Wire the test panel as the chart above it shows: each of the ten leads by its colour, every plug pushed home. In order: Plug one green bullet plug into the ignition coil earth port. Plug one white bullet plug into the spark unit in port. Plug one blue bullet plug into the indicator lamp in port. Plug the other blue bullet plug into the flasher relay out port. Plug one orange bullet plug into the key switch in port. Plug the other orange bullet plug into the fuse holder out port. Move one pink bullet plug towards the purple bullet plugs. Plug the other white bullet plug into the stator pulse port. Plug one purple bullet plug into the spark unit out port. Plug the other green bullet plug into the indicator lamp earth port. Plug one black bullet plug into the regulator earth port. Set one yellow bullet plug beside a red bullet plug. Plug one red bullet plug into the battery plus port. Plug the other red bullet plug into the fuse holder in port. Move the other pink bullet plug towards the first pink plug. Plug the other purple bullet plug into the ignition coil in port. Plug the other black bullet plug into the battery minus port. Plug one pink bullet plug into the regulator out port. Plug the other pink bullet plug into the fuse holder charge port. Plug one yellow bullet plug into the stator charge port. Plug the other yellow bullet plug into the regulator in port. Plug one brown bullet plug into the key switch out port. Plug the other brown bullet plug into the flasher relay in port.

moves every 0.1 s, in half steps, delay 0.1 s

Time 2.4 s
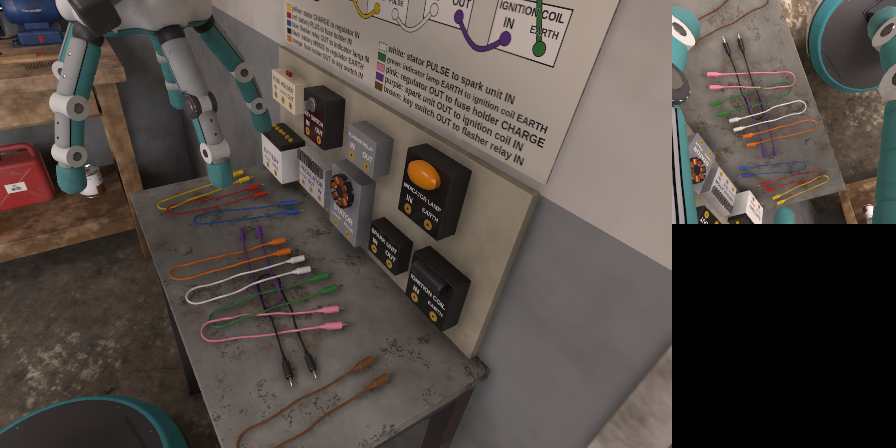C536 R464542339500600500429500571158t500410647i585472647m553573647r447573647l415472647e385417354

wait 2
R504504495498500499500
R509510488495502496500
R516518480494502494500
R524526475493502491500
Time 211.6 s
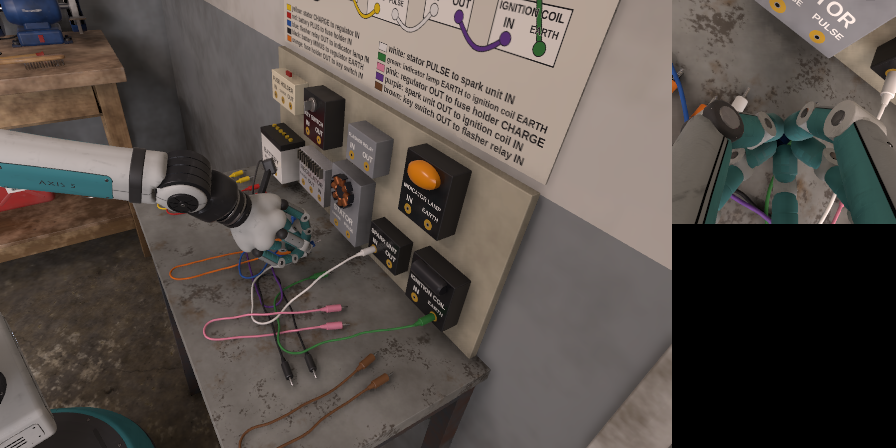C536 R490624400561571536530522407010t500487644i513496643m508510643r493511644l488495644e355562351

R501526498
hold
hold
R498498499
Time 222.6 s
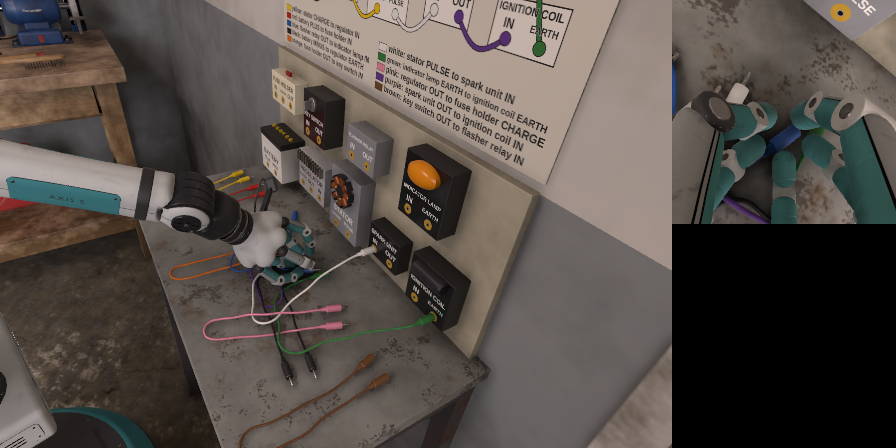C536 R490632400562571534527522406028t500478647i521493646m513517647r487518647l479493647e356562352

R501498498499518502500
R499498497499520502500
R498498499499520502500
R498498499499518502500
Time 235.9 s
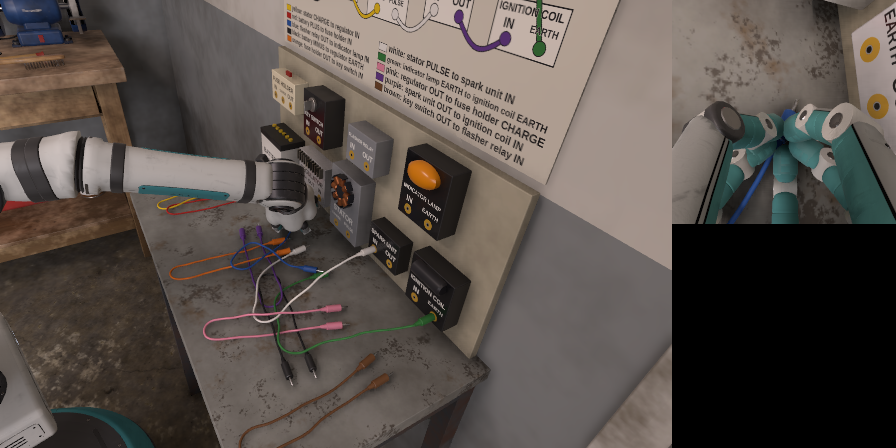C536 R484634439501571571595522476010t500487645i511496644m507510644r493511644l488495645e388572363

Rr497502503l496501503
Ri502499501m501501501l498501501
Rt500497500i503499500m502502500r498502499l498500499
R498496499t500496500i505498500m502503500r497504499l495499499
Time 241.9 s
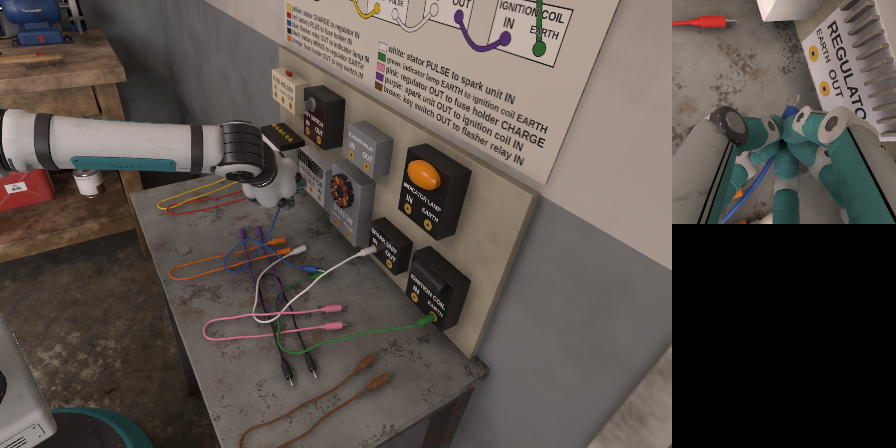C536 R480615432520570569585522452006t500489646i509496644m507508645r495510645l490495645e371565357

R503448463503524499500
R505450463503524499500
R507452464503526499500
R507456462503524499500
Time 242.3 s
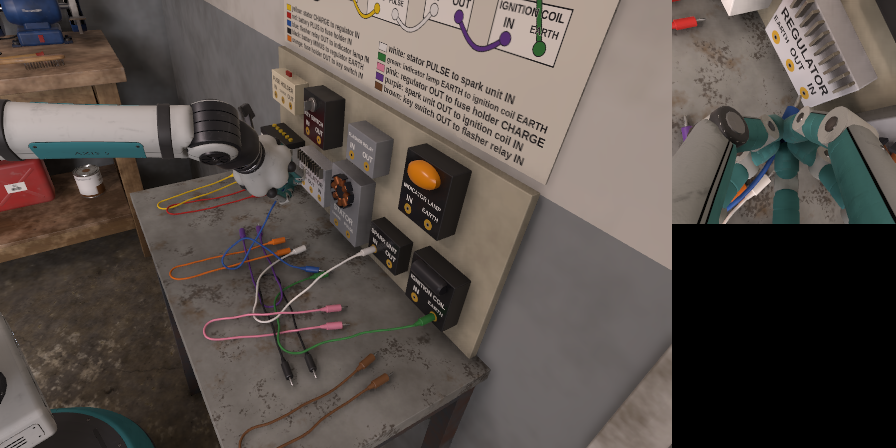C536 R482604424533568565575523438006t500489646i509496644m507508645r495510645l490495645e364563354

R510462461503522497500
R517470457503520497500
R526478452501520498500
R530480451501520498500
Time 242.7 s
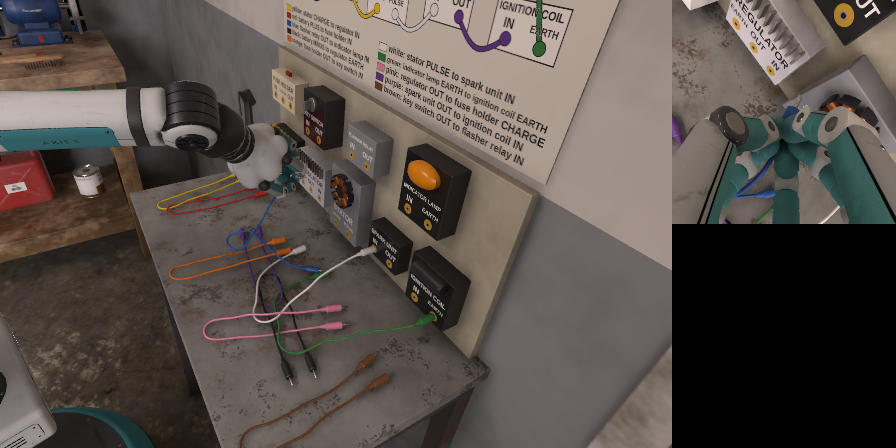C536 R485596416545566560564524427006t500489646i509496644m507508645r495510645l490495645e359562352

R527480454501518498500
R525482454503518499500
R526482452503520497500
R528482451501520496500
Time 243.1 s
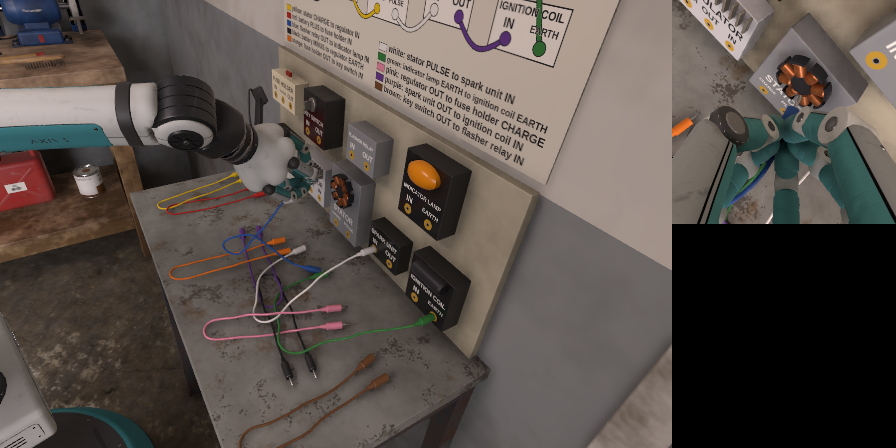C536 R491592405554565554553524419006t500489646i509496644m507508645r495510645l490495645e358562351

R528480453501518498500
R530482451501518498500
R530484451499516496500
R534492453494512494500
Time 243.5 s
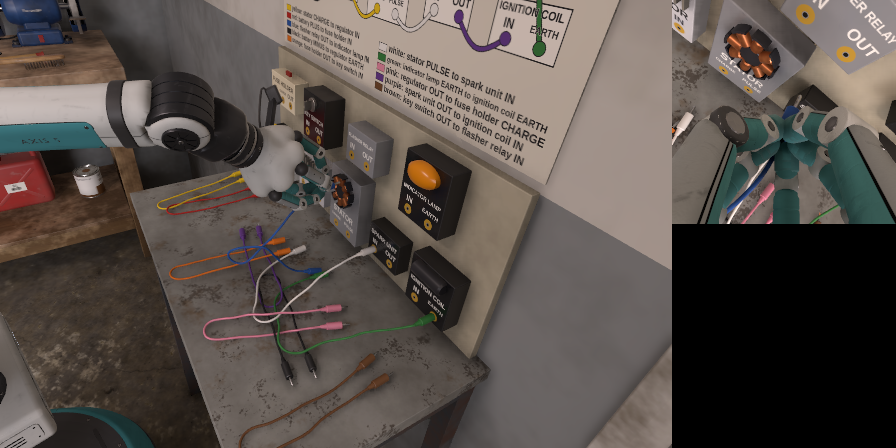C536 R498588395562563547541524412006t500489646i509496644m507508645r495510645l490495645e359562351

R538496454488508491500
R540500455486504491500
R538498454488504491500
R537498456488506491500
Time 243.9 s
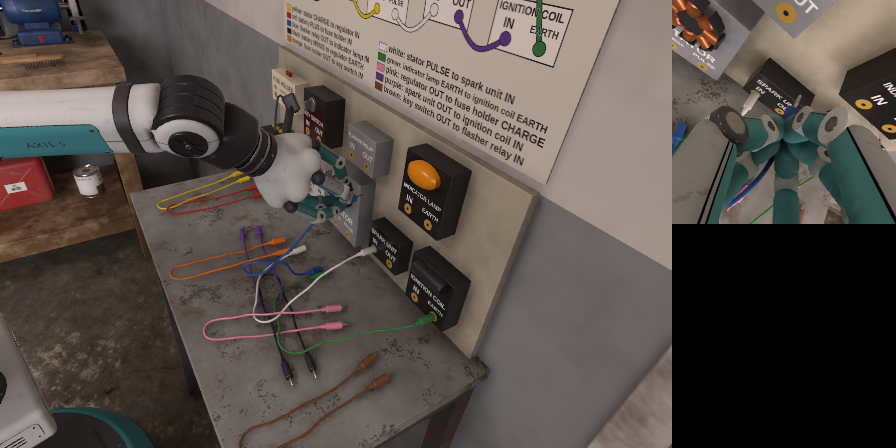C536 R506587384568563538537516408006t500489646i509496644m507508645r495510645l490495645e363563351

R536498458488506491500
R535500468489504494500
R532498482493504495500
R526498499497502497500
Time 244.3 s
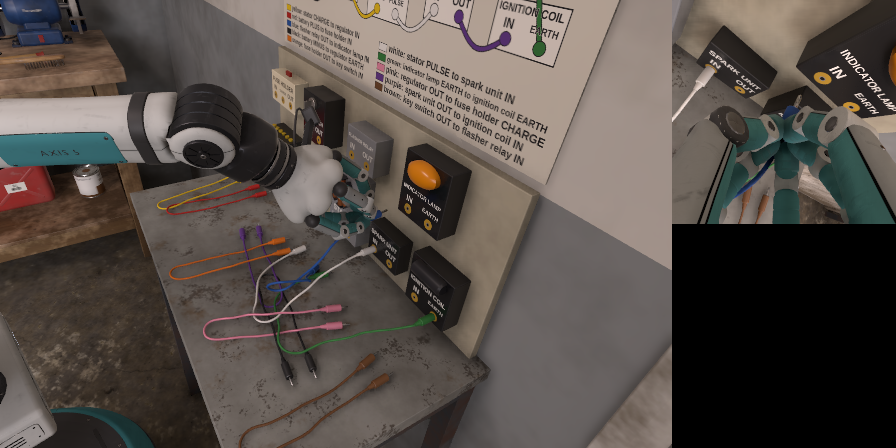C536 R515587375572562530534506406006t500489646i509496644m507508645r495510645l490495645e369564350

R517498506
R509498505
hold
hold
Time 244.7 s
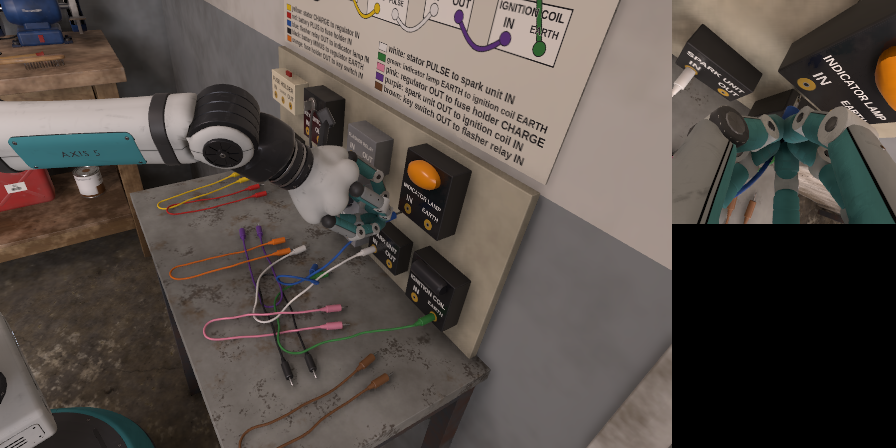C536 R519587375573562529533504406006t500489646i509496644m507508645r495510645l490495645e373565351

hold
hold
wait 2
R500496500497500501500
R502494501497500503500
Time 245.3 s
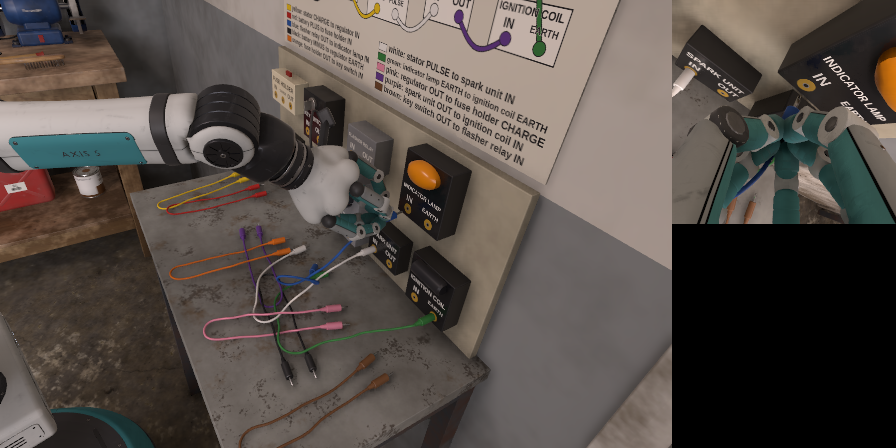C536 R519587376573562529533504406006t500489646i509496644m507508645r495510645l490495645e373565351

R503494503497500503500
R505494504498500506500
R506494502498500506500
R504494501496500505500
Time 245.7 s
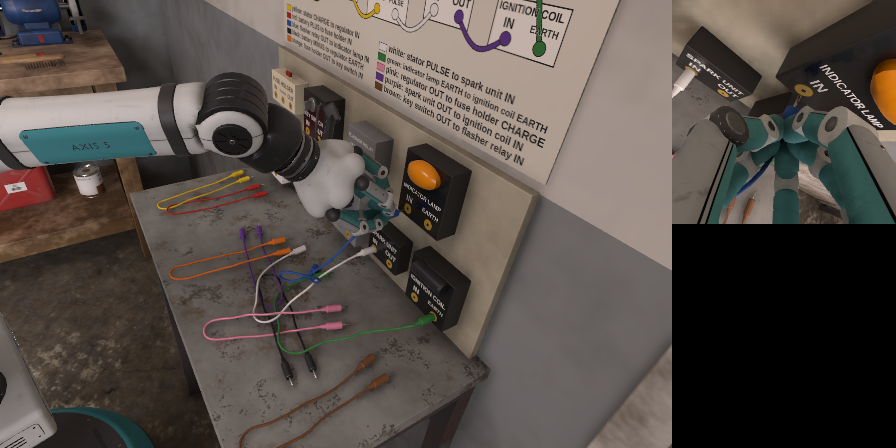C536 R520586376571565527533504406006t500489646i509496644m507508645r495510645l490495645e376566351

R501494503
R502496501
R502498501
hold
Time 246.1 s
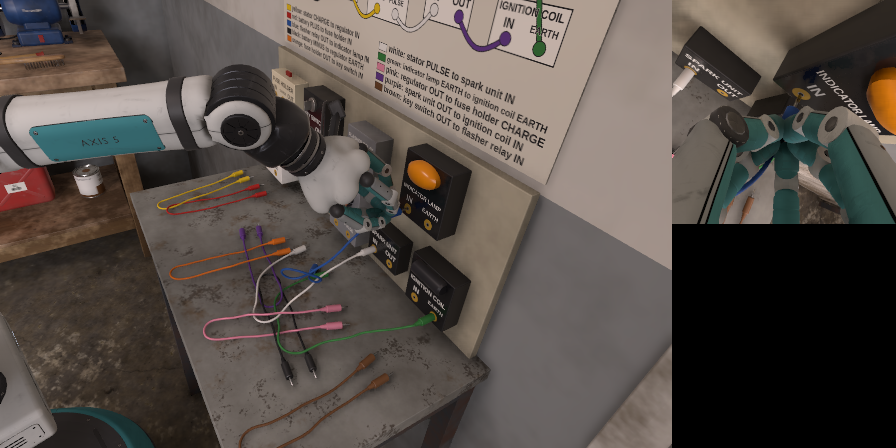C536 R521586377570566526533503406006t500489646i509496644m507508645r495510645l490495645e378567352

R500496500
R502496501
R502498501
R502500501
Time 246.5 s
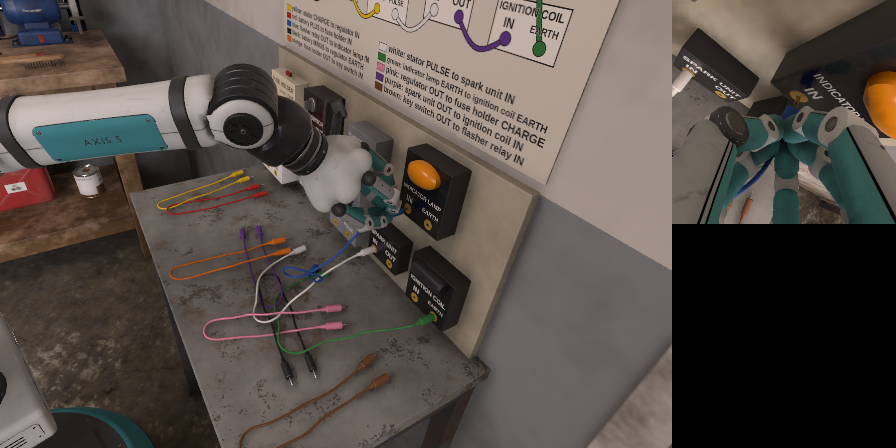C536 R522586377570566526533503406006t500489646i509496644m507508645r495510645l490495645e379567352

hold
R502498501
hold
R499500502
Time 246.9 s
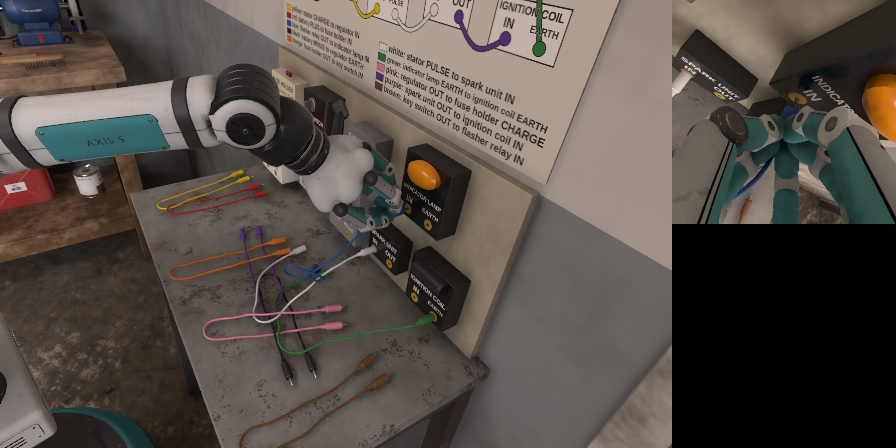C536 R522586377570566526533503406006t500489646i509496644m507508645r495510645l490496645e380567352

R498498499
hold
hold
hold
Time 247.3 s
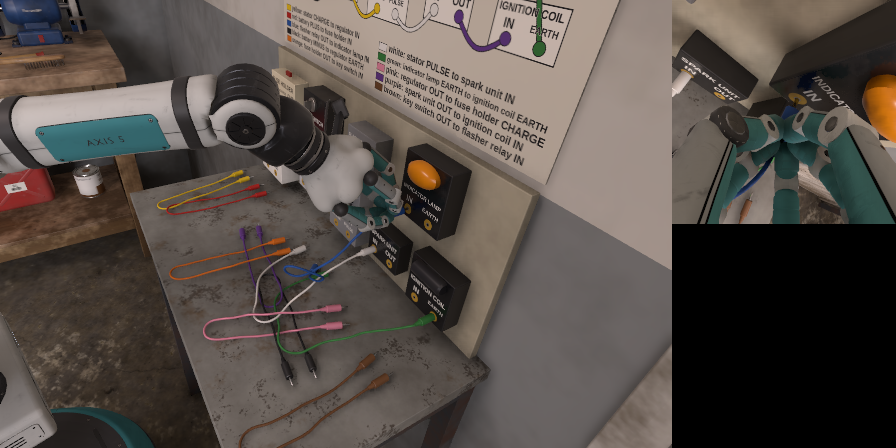C536 R522586377570566526533503406006t500489646i509496644m507508645r495510645l490496645e380567352

hold
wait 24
R499500502
hold
R502500501
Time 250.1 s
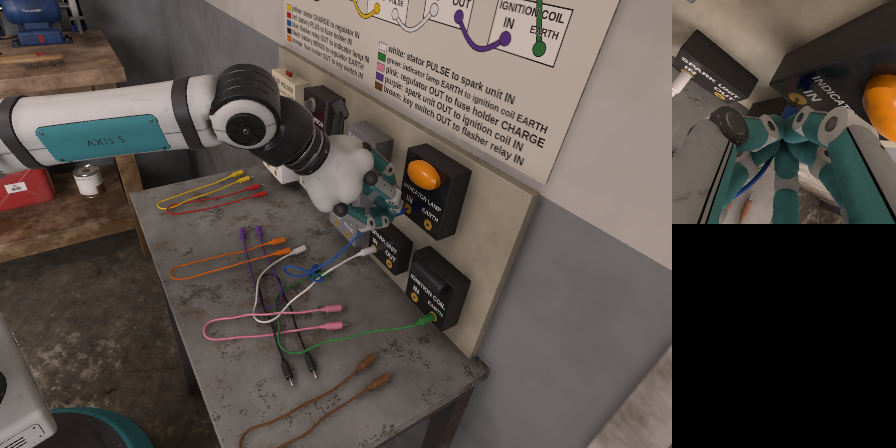C536 R522586377570566526533503406006t500489646i509496644m507508645r495510645l490496645e380567352

R502500501
R502500501
R503498503
hold
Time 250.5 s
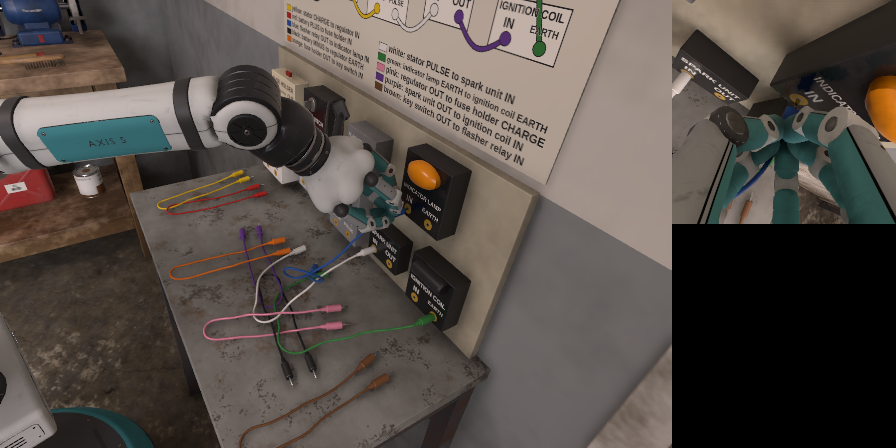C536 R523586377570566526533503406006t500489646i509496644m507508645r495510645l490496645e380568352

R503500503
hold
R502498501
R504496501
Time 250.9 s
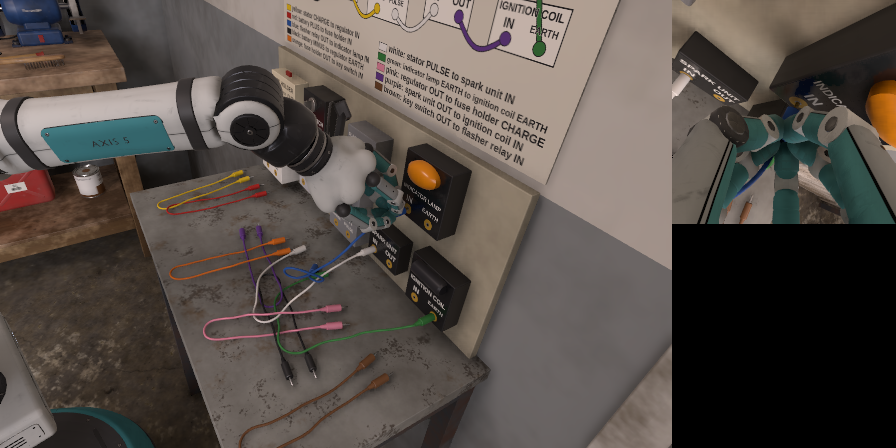C536 R523586378570567526533503406006t500489646i509496644m507508645r495510645l490496645e381568352

Rr505490494
R503498503
hold
R503498503
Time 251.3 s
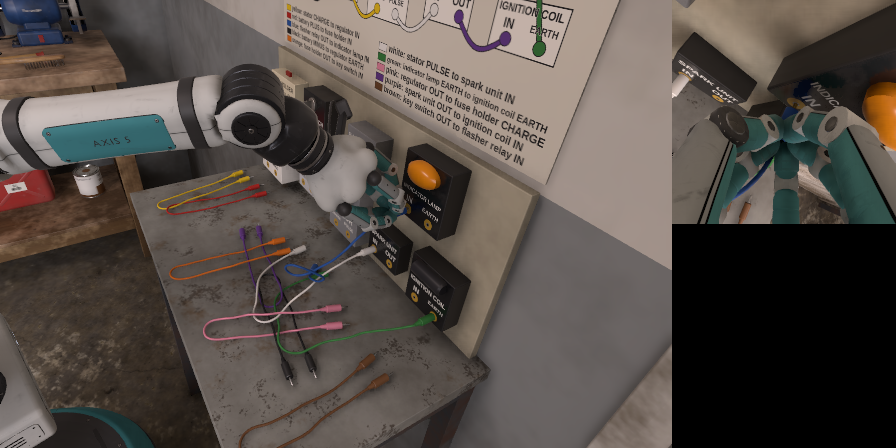C536 R523586378570567526533502406006t500489646i509496644m506508645r495510645l490496645e381568352

hold
hold
hold
hold
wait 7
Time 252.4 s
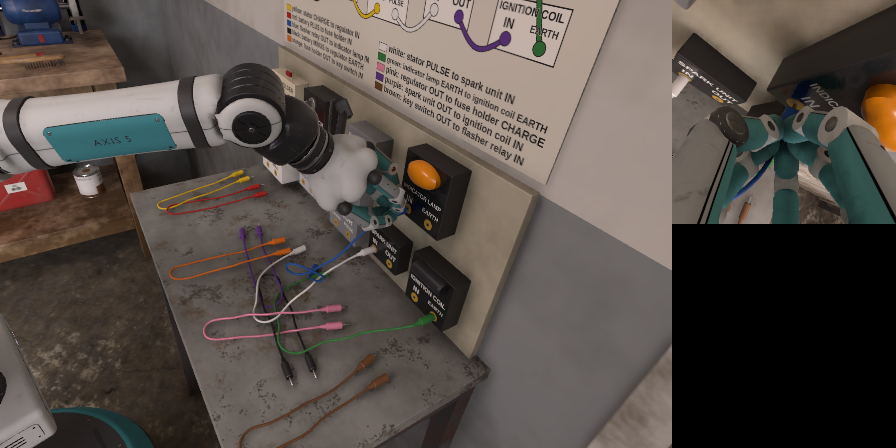C536 R524586378570567526533502406006t500489646i509496644m506508645r495510645l490496645e382568352

hold
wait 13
R504500501
R505500504
R507502505
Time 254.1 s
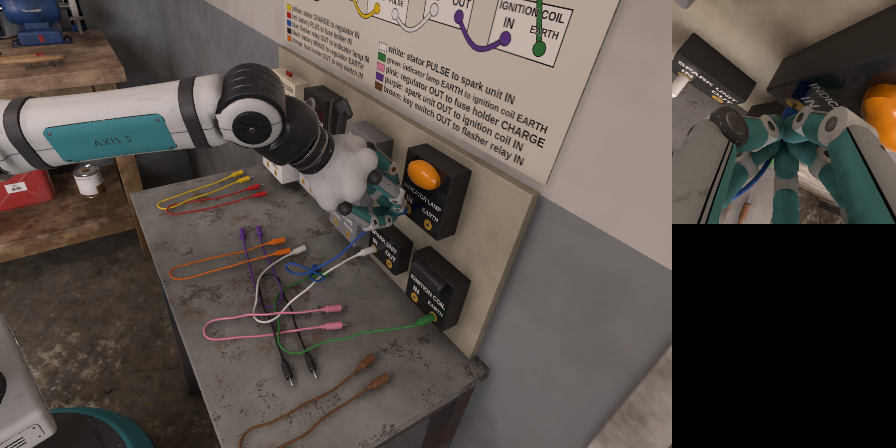C536 R524586378570567526533502406006t500489646i509496644m506508645r495510645l490496645e382568352

R507502505
R507502505
R509502505
R511502506
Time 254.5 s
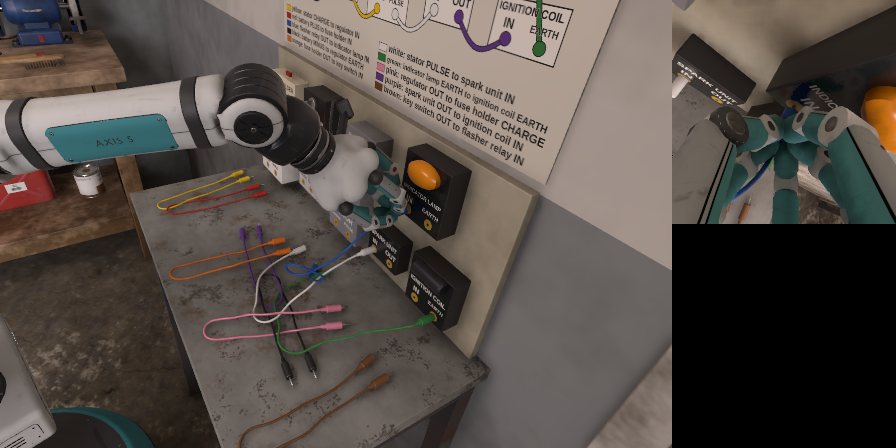C536 R524586378570567526533502406006t500489646i509496644m506508645r495510645l490495645e382568352

R512502509
Rt500504498i497501498m497496497r503494497l506503497
R512504507
R511502506
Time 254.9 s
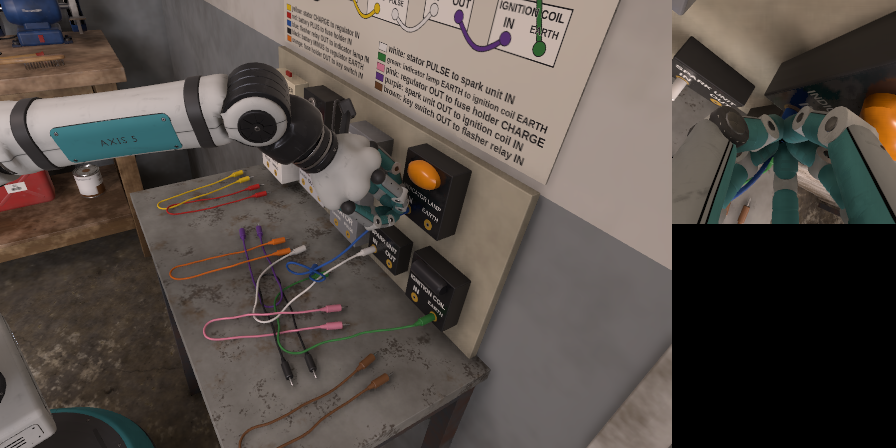C536 R525586379570567526533502406007t500489646i510496644m506508645r494511646l489495646e383569353

R510502508i496502498m496495497r504492496l507503496
R512504509t500506497i495502497m495494496r505491495l509504495
Rt500506496i493503496m495493495r506490494l510504494
Rt500507496i492503495m494492494r507489493l511504493
hold
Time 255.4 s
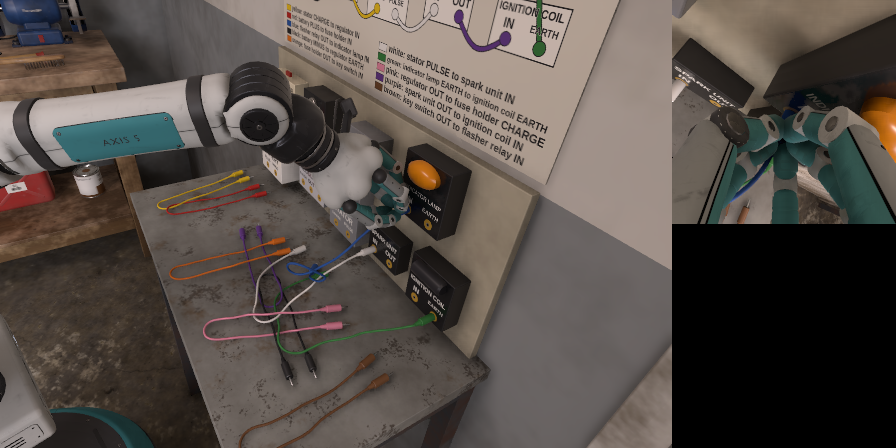C536 R525586379570567526533502406006t500490645i509497644m505508645r494511646l488495645e384569353

hold
R509504505l511505494
R507504505
R506504502
R504504501
R502504501
R502504501
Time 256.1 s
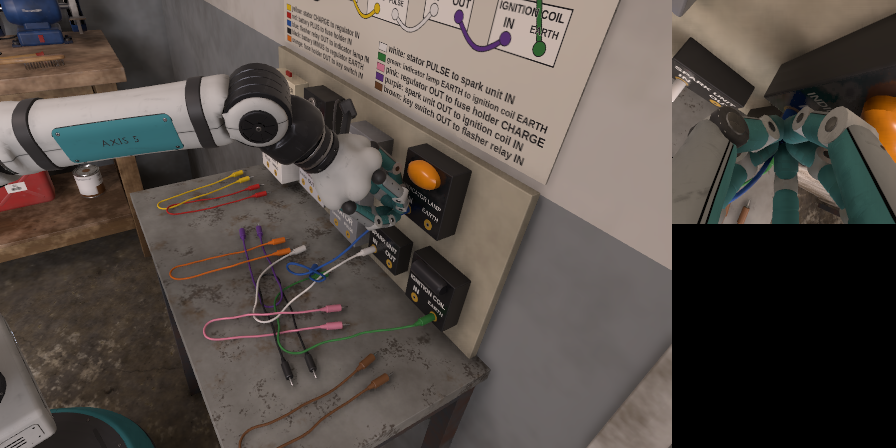C536 R525586379570567526533502406006t500490645i509497644m506508645r494511646l489495645e383569353

R500502500
R498502499i493503496r505489494
R496502499
R494502498
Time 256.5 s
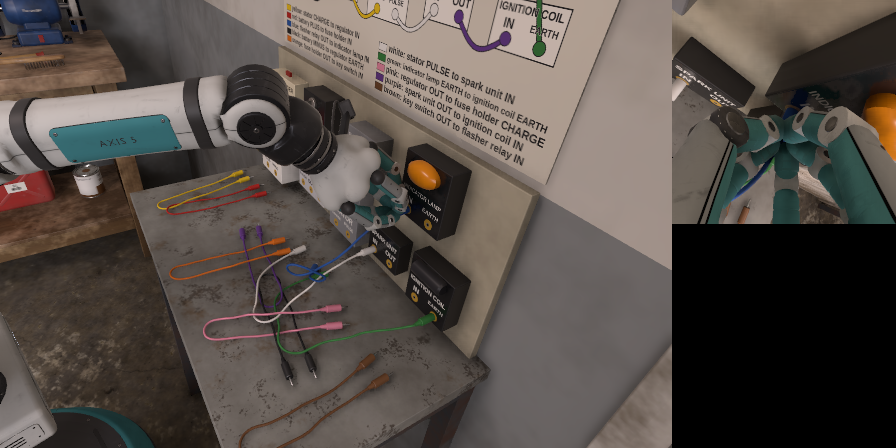C536 R525586379570566526533502406005t500489645i509497644m506508645r495511646l490496645e382568353

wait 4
R497500497
hold
hold
hold
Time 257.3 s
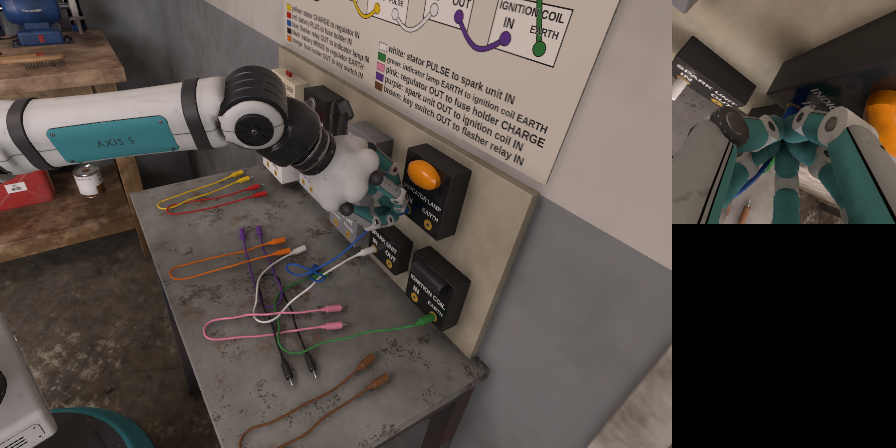C536 R524586379570566526533502406005t500489646i509496644m506507645r495510646l490496645e382568352

Rt500501501i501500503m499501502r499497501l500501502
Rt500503501i500501503m499499502r500496501l501502502
Rt500504500i498501501m498498501r501495500l503502501
Rt500507499i494502500m495495501r503492501l506504501
Rt500498498i502500499m500502498r496500498l497501498
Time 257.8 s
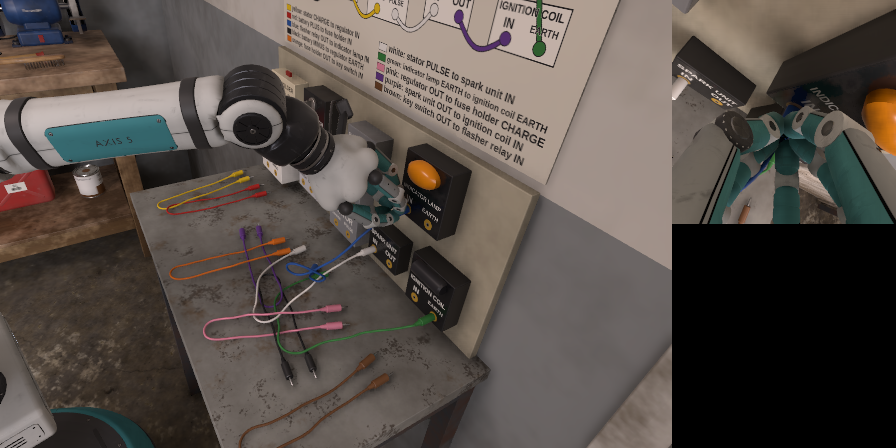C536 R524586379570566526533502406008t500488648i511496648m508509648r495511648l490495648e382568352

Rt500495498i505499498m502505497r493503496l493500497
R499504497t500502498i499501498m498500497r497497495l499502496
R493496495t500500499i501500499m500502499r496499497l497502498
R488486491t500498499i502499500m501502500r495500498l496501499
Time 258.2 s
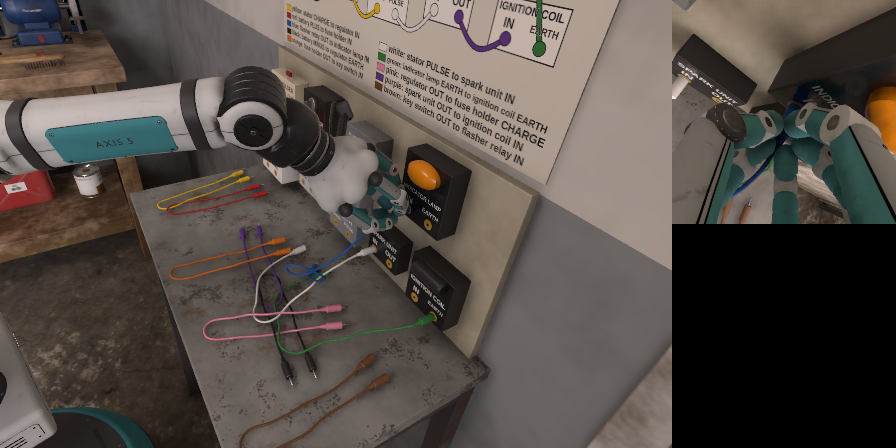C536 R524586378570566526533503406011t500487647i512496647m508511647r493512646l487495646e381568352

R484480490t500493500i506498500m504505500r493504499l492500500
R482478491t500497500i503499500m502503500r496502500l495501500
R485484495t500496500i505499500m503504500r498504502l496499501
R485488495t500494500i507498500m504505500r498506502l495497501
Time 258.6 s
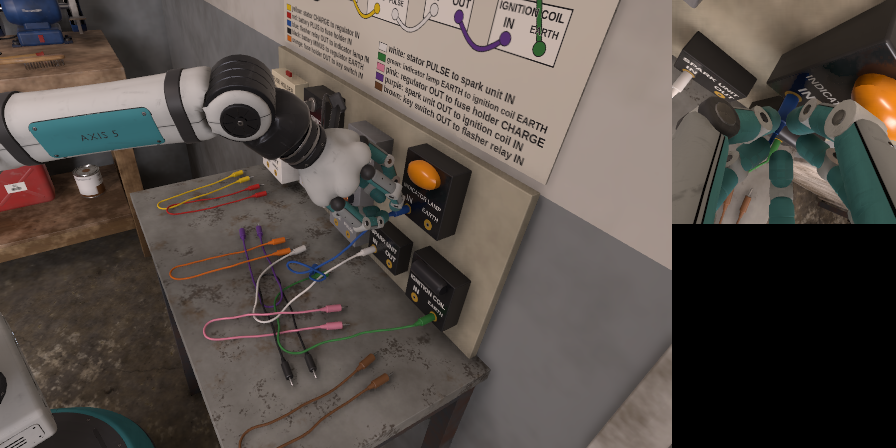C536 R521583377570566526533503406020t500482646i516495646m510514646r487514644l481496645e379567352

R479486494t500492500i508497500m505507500r498507501l494497501
R475482493r498505501
R477484494
R481488495
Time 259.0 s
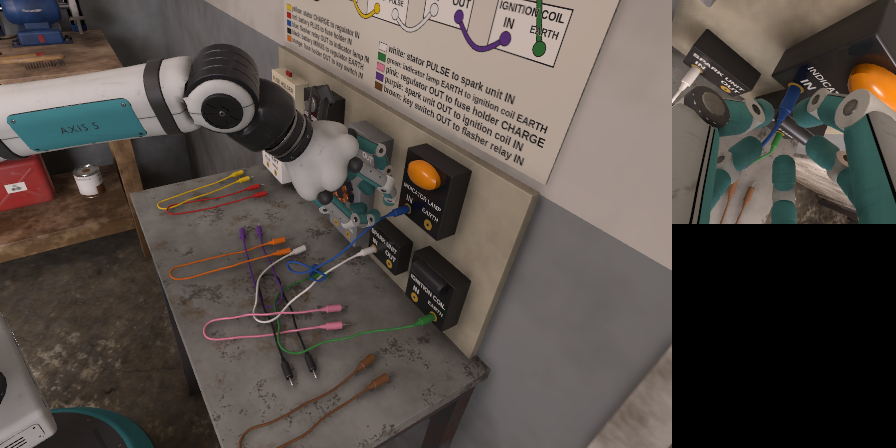C536 R517580376570566526533503406035t500474646i524492646m515520646r485520646l476493646e376566351

R486492497l500499500
R492496499
hold
R496498499
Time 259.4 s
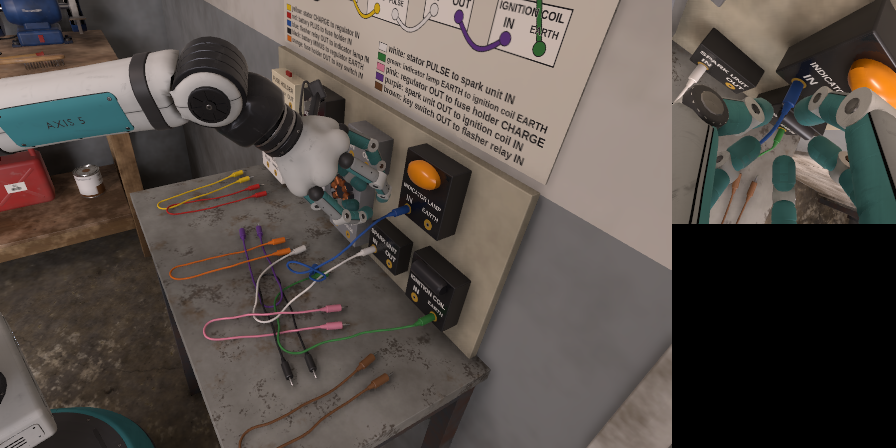C536 R514579376570566526533503406036t500474646i524492646m515521646r485521646l475492646e373565351

hold
hold
R491502507503498503500t500496500i504499500m502503500r497504500l496499500
R481506519505496504500t500492500i507498500m504506500r495506500l493498500
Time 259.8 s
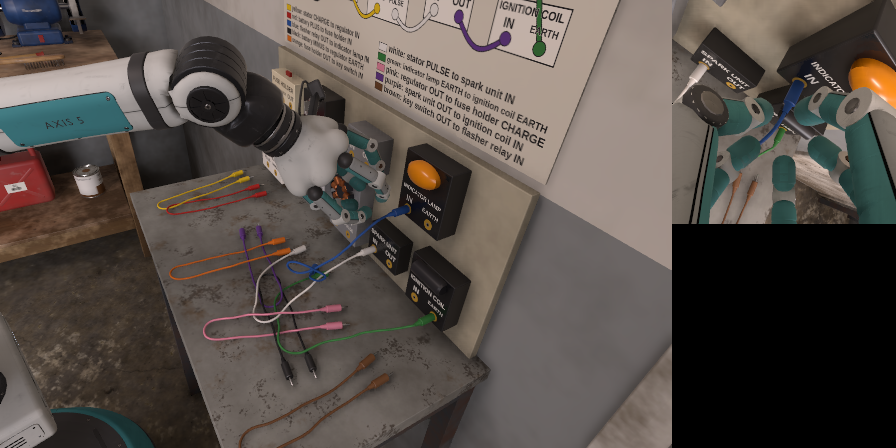C536 R514579376570567527533503406036t500474646i525492646m516521646r485521646l475492646e373565351

R468510531509494505500t500490500i510497500m506508500r494509500l490497500
R459514538512492509500t500492500i509497500m505507500r495507500l491497500
R456518539512490509500
R456520539512490509500
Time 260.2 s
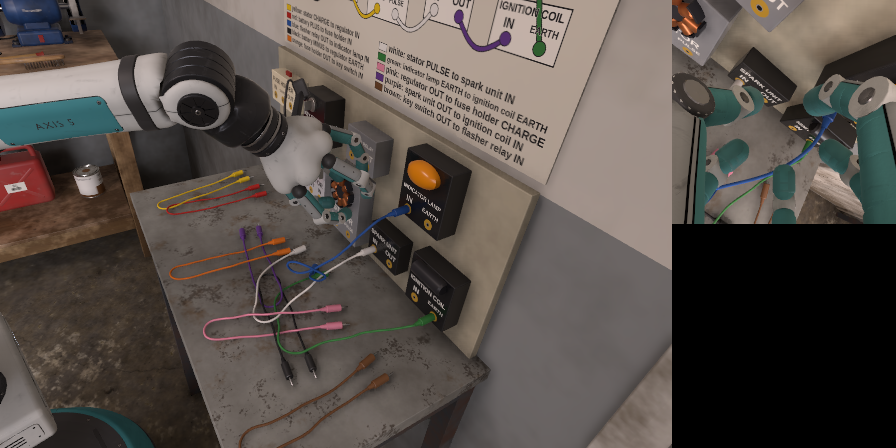C536 R507582383565568535538511408057t500463646i534489646m521529646r479529646l465489646e368564351

R456518539511492510500
R460520539511490510500
R470534532508484507500
R479550522502478505500
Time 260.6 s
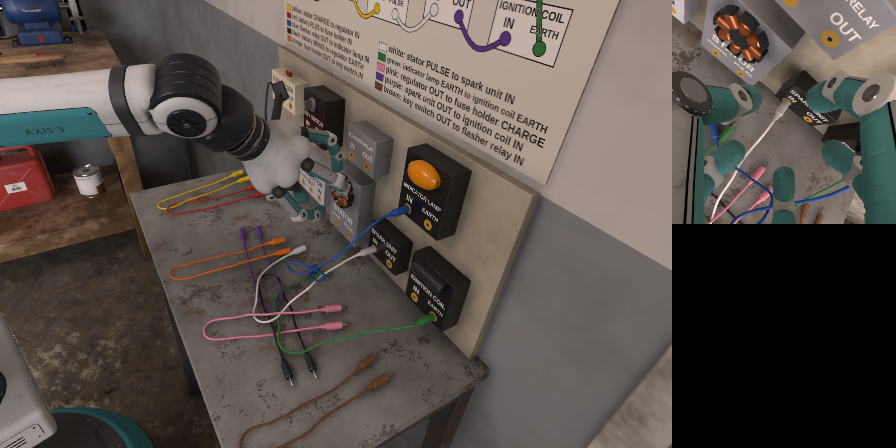C536 R498587392557568545543521412059t500462646i536488646m522530646r478530646l464488646e363563351

R485556518499474504500
R488560517499474504500
R489560513499474502500
R491560507497474501500
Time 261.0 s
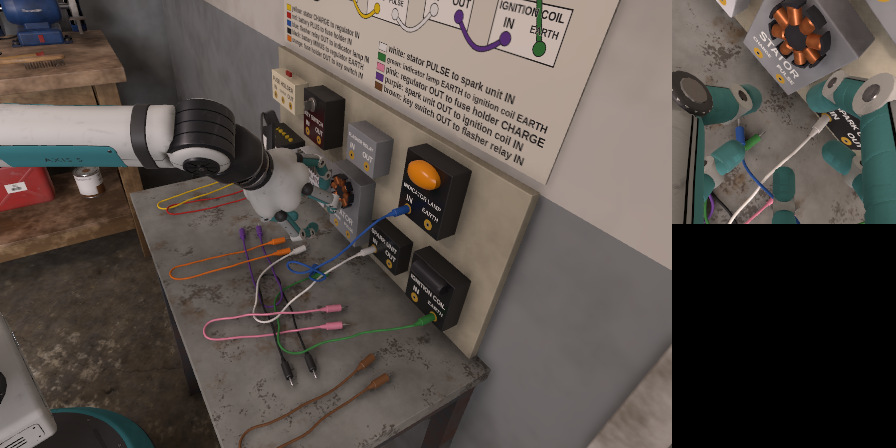C536 R494600397546570554558522422059t500462646i536488646m522530646r478530646l464488646e364563351

R498560499497476501500
R507558492499478502500
R511556487502480501500
R511550487500482500500
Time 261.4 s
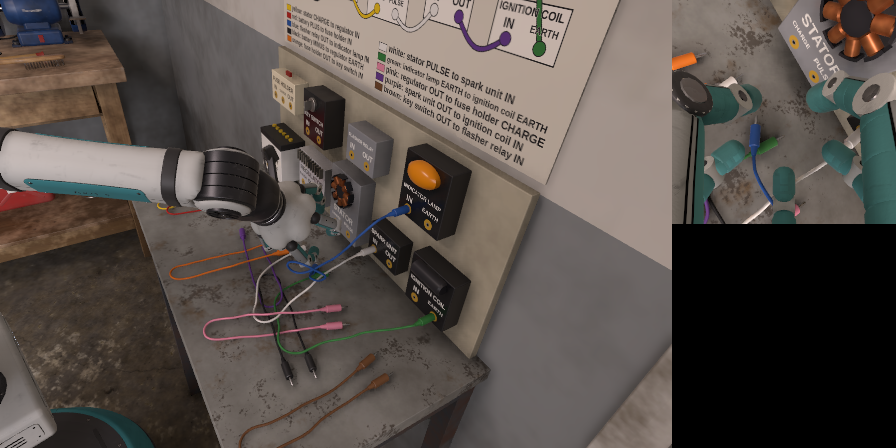C536 R494613397535571561571522433059t500462646i536488646m522530646r478530646l464488646e370564351

R508536490500486500500
R505522493500492500500
R500510494500496500500
R499502497
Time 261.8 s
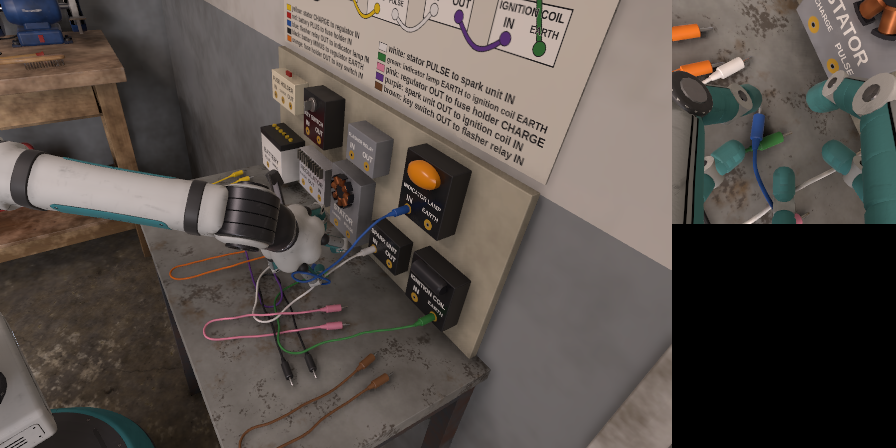C536 R496621395530571564577522440059t500462646i536488646m522530646r478530646l464488646e376566350

hold
hold
hold
R498500499498496499500t500503500i498501500m498498500r502497500l503501500
